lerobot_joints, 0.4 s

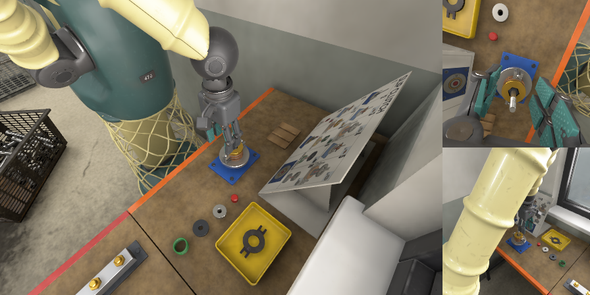R joints 150 9 31 117 -33 -44 -43, 610 -28 175, 0 0 -100, -100 -3 0, 54. Torso joints 609. Base. Camera 874 -261 588, -47 40 -79, 71 70 -7
{"j1.pos": 149.6, "j2.pos": 9.1, "j3.pos": 31.3, "j4.pos": 117.4, "j5.pos": -32.8, "j6.pos": -44.4, "j7.pos": -42.9, "grip.pos": 48, "t1.pos": 609.4, "forward.pos": 0.0, "left.pos": 0.0, "turn_left.pos": 0.0}

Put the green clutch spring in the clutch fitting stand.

{"j1.pos": 148.8, "j2.pos": 14.0, "j3.pos": 25.2, "j4.pos": 118.3, "j5.pos": -36.7, "j6.pos": -43.1, "j7.pos": -47.4, "grip.pos": 48, "t1.pos": 609.4, "forward.pos": 0.0, "left.pos": 0.0, "turn_left.pos": 0.0}
